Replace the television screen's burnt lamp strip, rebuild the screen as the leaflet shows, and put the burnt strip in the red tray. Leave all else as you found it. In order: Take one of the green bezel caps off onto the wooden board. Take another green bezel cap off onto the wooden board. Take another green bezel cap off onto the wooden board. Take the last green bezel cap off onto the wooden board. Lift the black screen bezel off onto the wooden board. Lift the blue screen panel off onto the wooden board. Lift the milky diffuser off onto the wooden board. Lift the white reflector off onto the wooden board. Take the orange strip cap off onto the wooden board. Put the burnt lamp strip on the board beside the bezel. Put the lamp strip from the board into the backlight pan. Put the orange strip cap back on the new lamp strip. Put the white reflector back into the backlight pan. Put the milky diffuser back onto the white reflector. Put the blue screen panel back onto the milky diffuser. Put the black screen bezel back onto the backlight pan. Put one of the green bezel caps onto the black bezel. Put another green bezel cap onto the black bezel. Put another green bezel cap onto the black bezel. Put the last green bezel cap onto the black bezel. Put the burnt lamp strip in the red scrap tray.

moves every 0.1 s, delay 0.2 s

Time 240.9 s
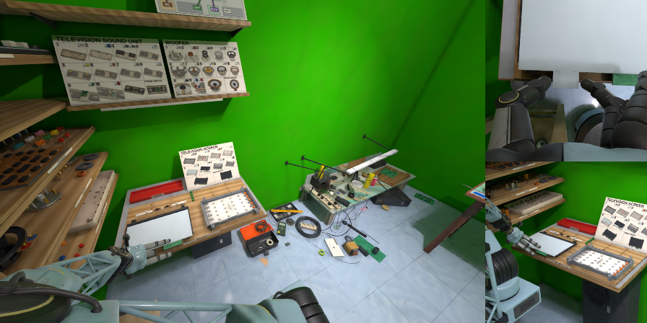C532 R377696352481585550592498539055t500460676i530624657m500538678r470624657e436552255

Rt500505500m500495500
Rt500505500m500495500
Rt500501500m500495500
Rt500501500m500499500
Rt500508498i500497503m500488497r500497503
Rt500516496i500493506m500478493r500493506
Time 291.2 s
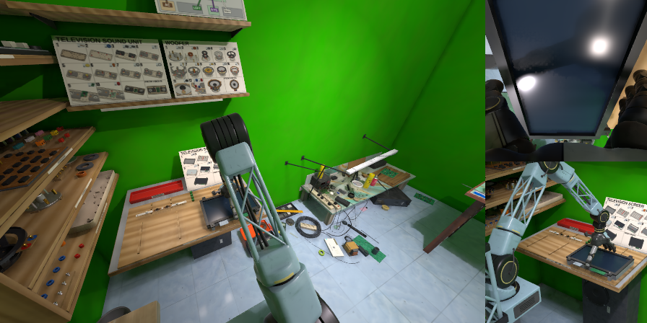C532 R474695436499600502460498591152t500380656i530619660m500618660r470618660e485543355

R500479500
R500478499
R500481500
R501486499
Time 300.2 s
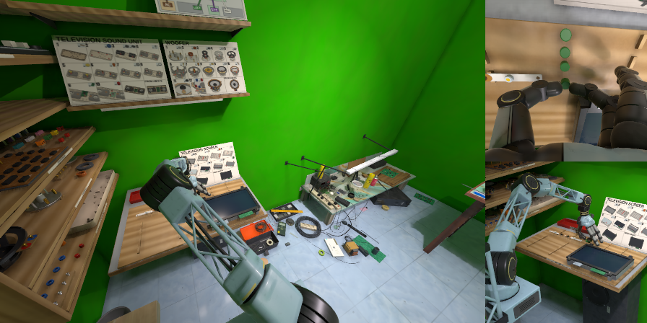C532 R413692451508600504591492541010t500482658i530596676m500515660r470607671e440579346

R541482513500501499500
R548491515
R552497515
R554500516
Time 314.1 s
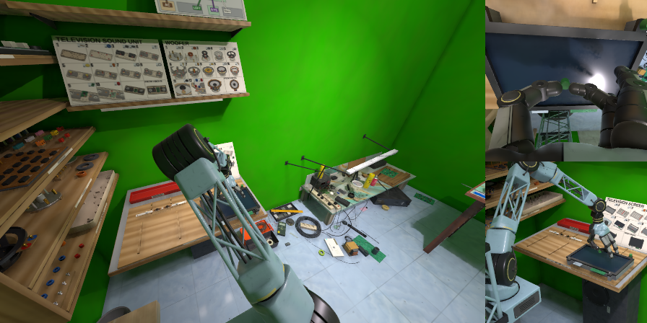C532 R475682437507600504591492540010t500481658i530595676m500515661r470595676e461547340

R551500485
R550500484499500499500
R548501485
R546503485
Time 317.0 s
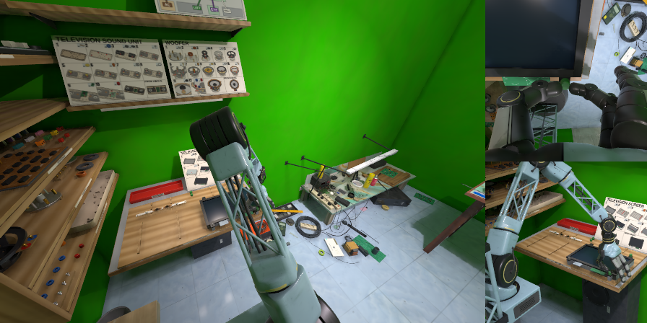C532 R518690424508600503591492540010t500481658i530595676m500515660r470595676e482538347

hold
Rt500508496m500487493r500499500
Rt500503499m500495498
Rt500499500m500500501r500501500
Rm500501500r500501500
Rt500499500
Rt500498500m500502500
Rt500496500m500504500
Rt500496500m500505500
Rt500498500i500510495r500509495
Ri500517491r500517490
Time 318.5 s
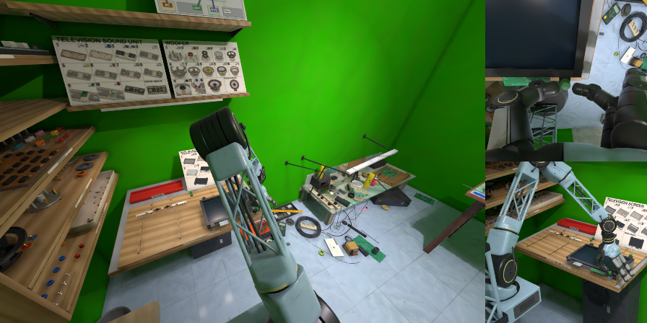C532 R519691424508600503591491540020t500477658i530612667m500521660r470614665e482538347

R499488500t500501500r500503497
R493486503i500505496r500504496
R485486506i500507494
R474490510r500505496
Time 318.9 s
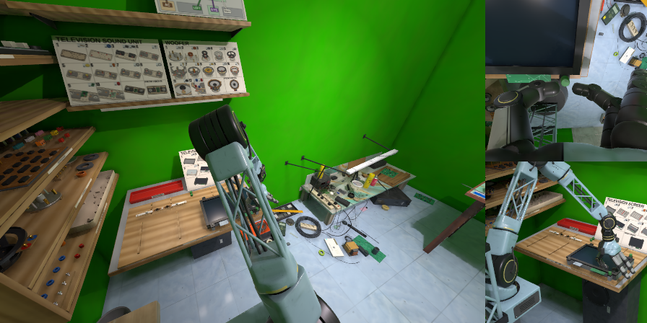C532 R518687424508600503591491540020t500477658i530618663m500521660r470621660e482537345

R465494512i500504496r500503497
R456497515r500503497
R451499517r500501499
R450501518i500504496
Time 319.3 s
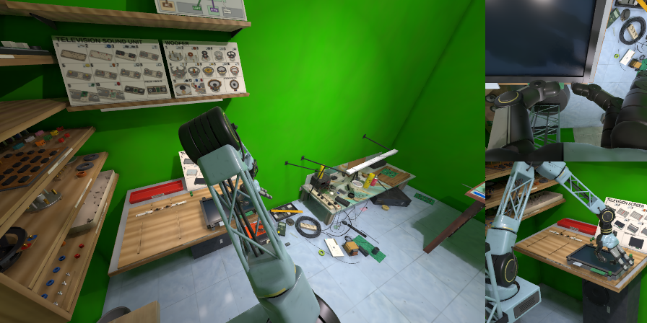C532 R506683428508600503591491540019t500478658i530623659m500521660r470624658e477537342

R451501518
R452501518
R450500518
R449501518e477519501
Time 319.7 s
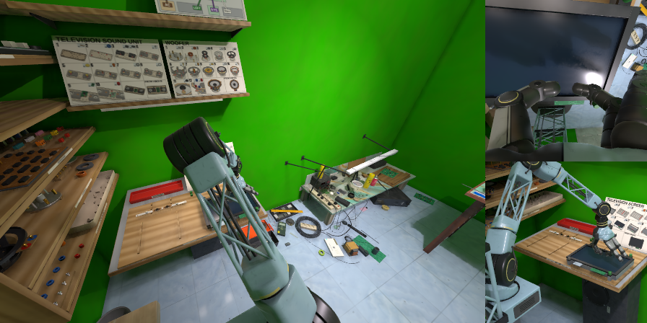C532 R482683437508600503591491540020t500478658i530622660m500521660r470625657e465545342

R449502518e477521502
R449503517
R450503517
R449502518
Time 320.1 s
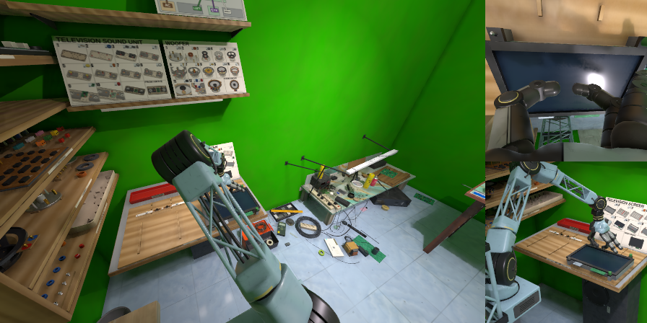C532 R461684444509600503591491540020t500478658i530622660m500521660r470625657e456555343

R449501518i500503497m500499500
R449501518
R450501518501499501500
R450502518
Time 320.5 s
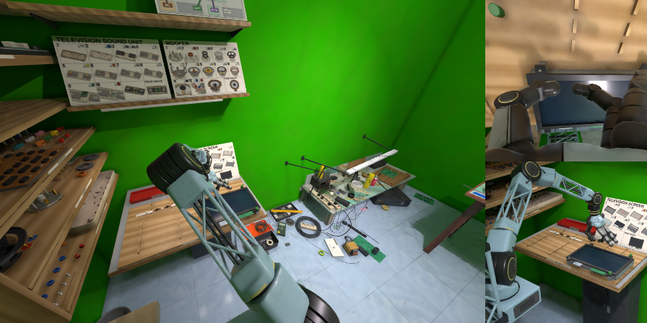C532 R439684451509600503591491540019t500478658i530621660m500520660r470625657e449566346

R450502517i500503497
R453503516
R457505515
R466509513i500503497
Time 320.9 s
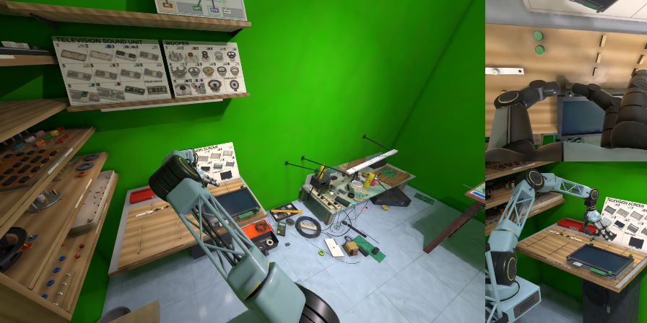C532 R420685458509600503591491541019t500478658i530620661m500520660r470625657e445575350

R475513509
R486512506i500503497
R493509503i500503497
R498505501i500506494
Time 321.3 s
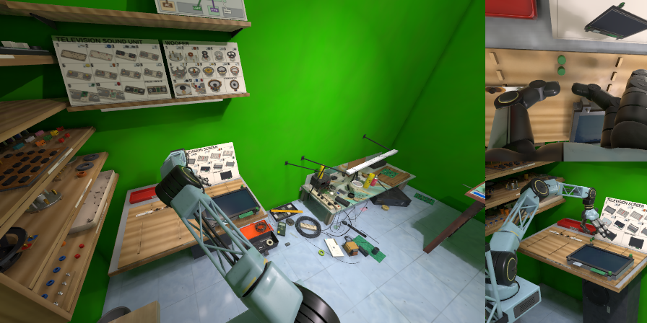C532 R406689462509600503591491541019t500478658i530619662m500520660r470625657e443589356

hold
hold
hold
hold
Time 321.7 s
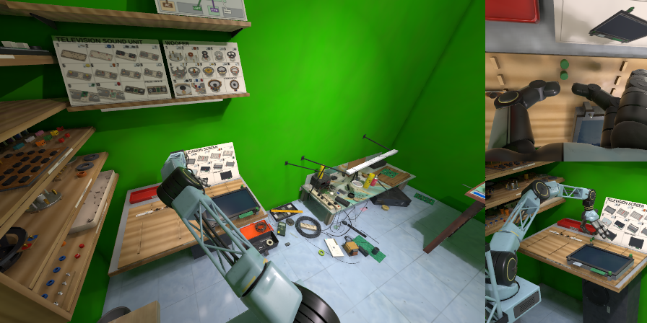C532 R405691463508600504591491541019t500478658i530619662m500520660r470625657e443591357

R500505500e496506498
R500510500e497508500
R500515500e497509501
R501516501e499508503
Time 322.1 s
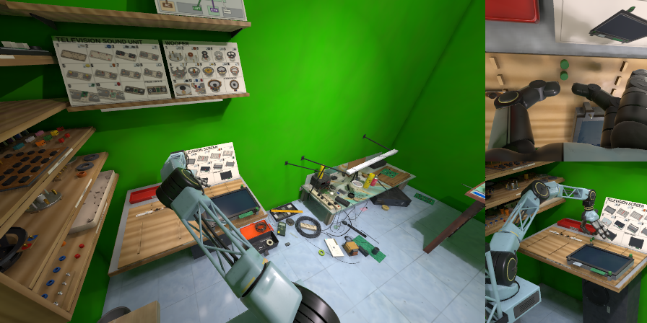C532 R405692463508600504591491541019t500478658i530619662m500520660r470625657e442592357

R501515500
R501512500
R501507500
R501504500
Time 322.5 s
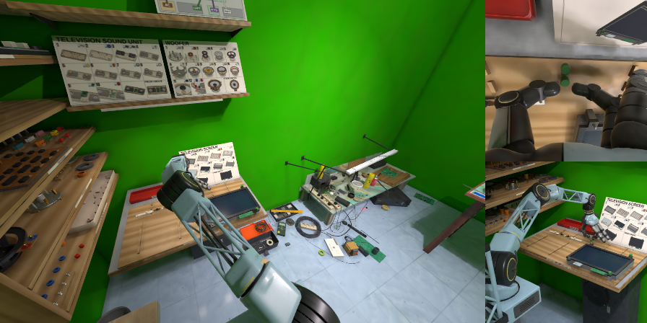C532 R405699463508600504591491541019t500478658i530619662m500520660r470625657e442595358

hold
hold
Rt500502500m500498500
R500500500t500505500m500495500
hold
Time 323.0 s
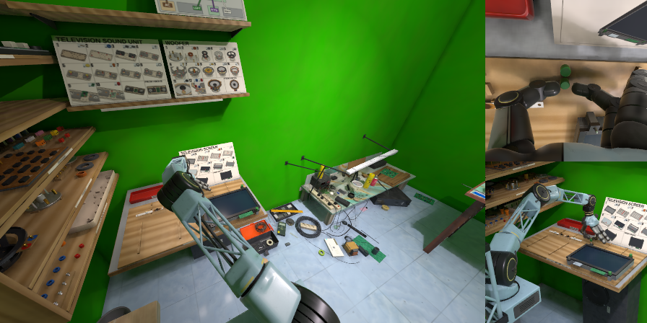C532 R406700463508600504591491541019t500478658i530619662m500520660r470625657e442596358

Rt500504500m500495500
Rt500504500m500495500
Rt500501499i500505495m500497498r500499501
Rt500504497i500502498m500491495r500494505
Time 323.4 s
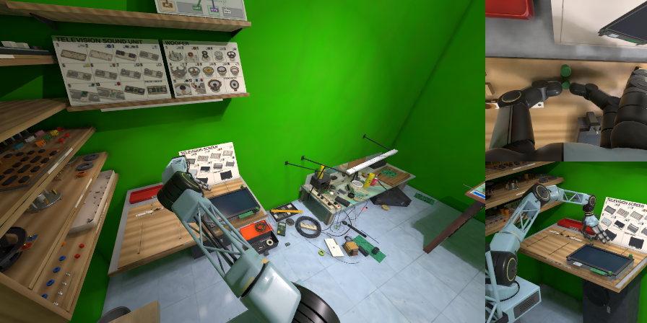C532 R405700463508600504591491541011t500482658i530619662m500516661r470625657e441596358

Rt500507494i500498501m500486491r500493506
Rt500508494i500495504m500485491r500492506
Rt500510495i500495504m500484491r500492506
Ri500497502r500492506
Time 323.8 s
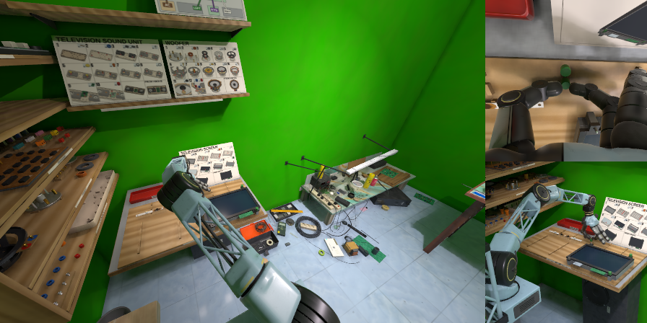C532 R405700463508600504591491541010t500481658i530613667m500515660r470618662e442596358

Ri500498502r500492505
Ri500498501r500492505
Ri500498501r500492505
Rr500492505
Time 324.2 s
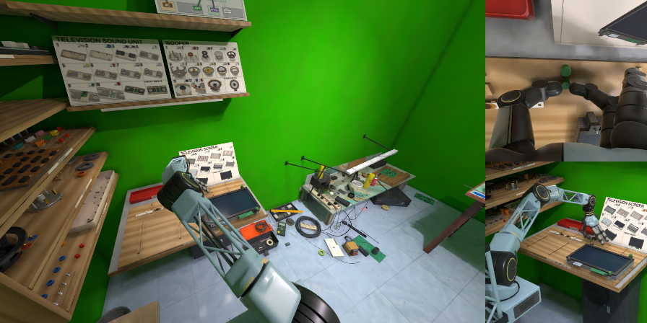C532 R405700463508600504591491541010t500482658i530609669m500515660r470608669e442596358

Rr500492505
R500498500
R500495500
R501489499
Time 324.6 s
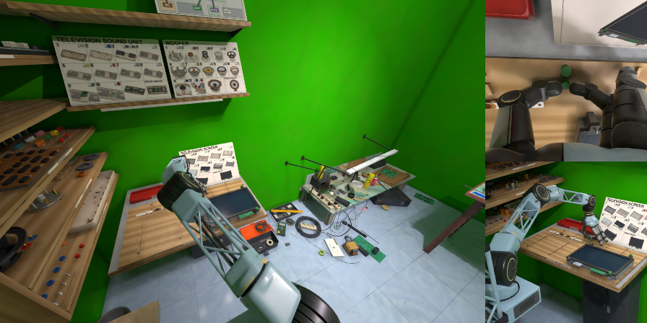C532 R405700463508600504591491541010t500482658i530603673m500515660r470600674e442596358

R502483498
R505475494
R509471488
R514470480
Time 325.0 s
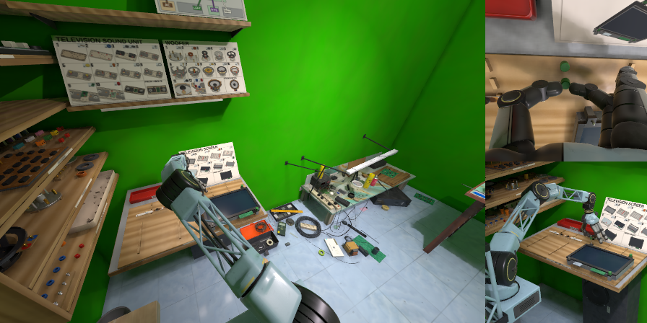C532 R406693462508600504591491541010t500482658i530603673m500515660r470598676e442591356

R519474473
R524483466
R527492459e498462465
R529497457
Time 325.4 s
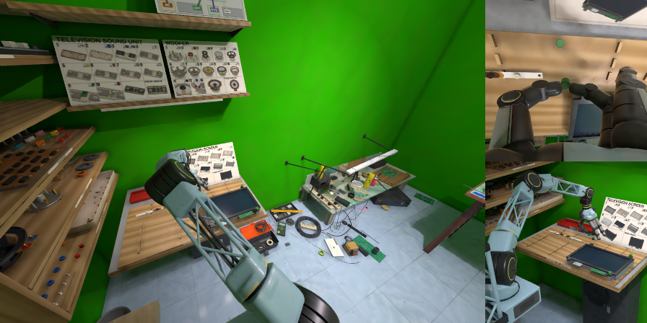C532 R414683451507600504591492541010t500482658i530603673m500515660r470598676e443573345

R531499457
R533499457
R533500455
R532500455
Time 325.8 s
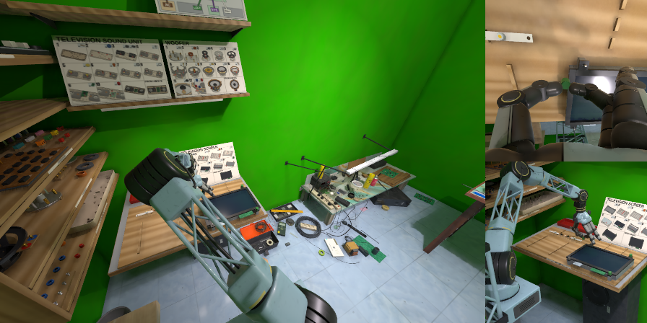C532 R426682435507600504591492541010t500482658i530603674m500515660r470598676e443561334

R532500456
R532500457e511475474
R531500456499501499500
R529501459
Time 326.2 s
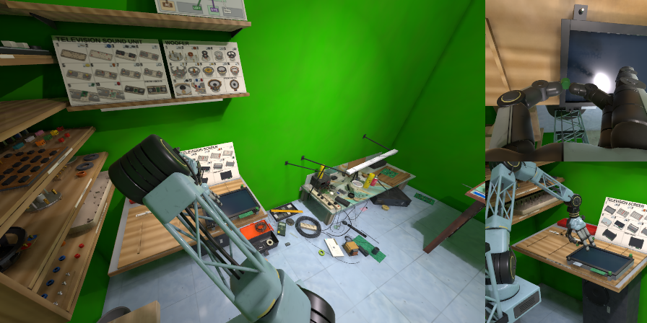C532 R439682416507600504591492541010t500482658i530603674m500515660r470598676e449547322

R526503464
R521506472
R515508480
R508508488
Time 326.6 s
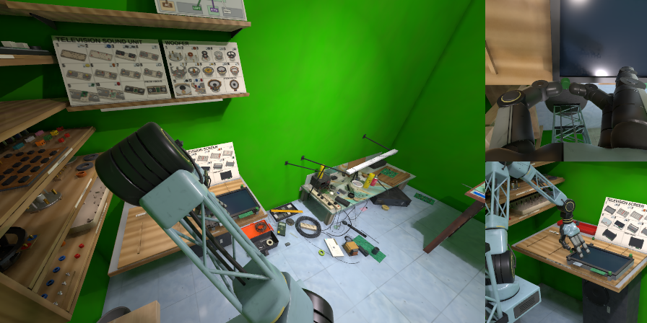C532 R451683400507600504591492540010t500482658i530603674m500515660r470598676e455537313

R503507495
hold
hold
hold
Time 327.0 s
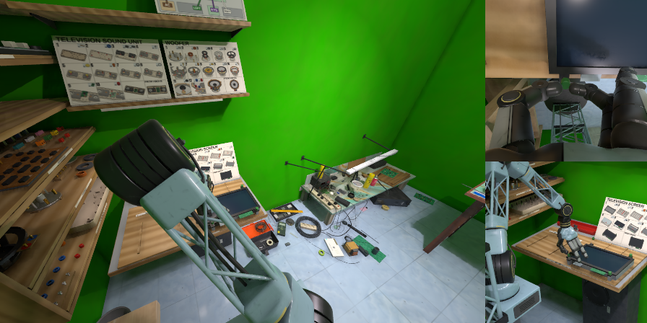C532 R454686395508600504591491540010t500482658i530603674m500515660r470598676e457536311

hold
R500501500
R500502499
R500504499
R500506499
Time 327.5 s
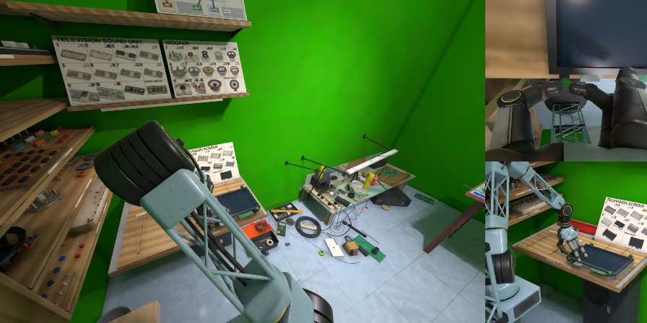C532 R454687396508600503591491540010t500482658i530603674m500515660r470598676e456536311

R500506499
R500506500
R500506500
R500506500
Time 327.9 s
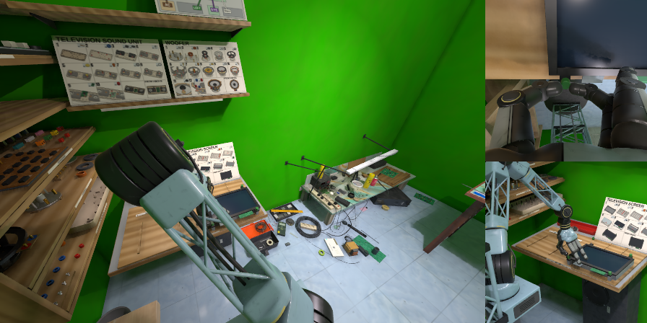C532 R454689395508600503591491540010t500482658i530603674m500515660r470598676e455537313

R500505500
R500507500
R500508501
R500500501
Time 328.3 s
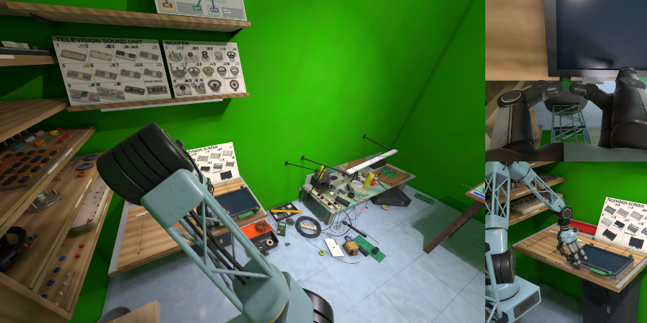C532 R454690395508600504591492540010t500482658i530603674m500516660r470598676e455538314

hold
Rt500508496m500485492r500501499
hold
Rt500507496i500506496
